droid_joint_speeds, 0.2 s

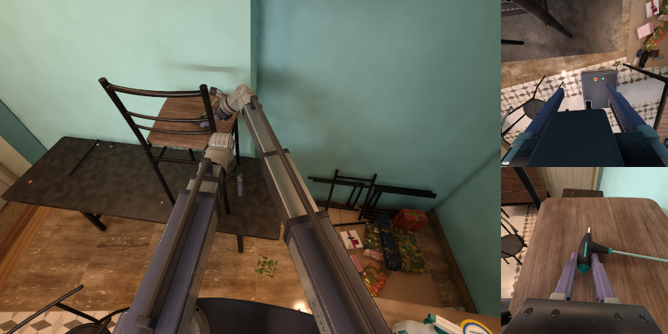R joints -24 179 215 45 -69 109, 791 330 1271, 6 75 -66, 100 -7 0, 25. L joints 0 30 30 0 -90 0, 510 170 1190, 0 0 -100, 0 -100 0, 80. Torso joints 939. Camera 38 13 1887, 65 10 -75, 15 -99 0

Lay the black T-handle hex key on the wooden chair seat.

[0.00, 0.000, 0.000, -0.01, 0.00, 0.00, 1.00, 0.00, -0.003, -0.003, 0.00, 0.00, 0.00, 0.00, -0.018]
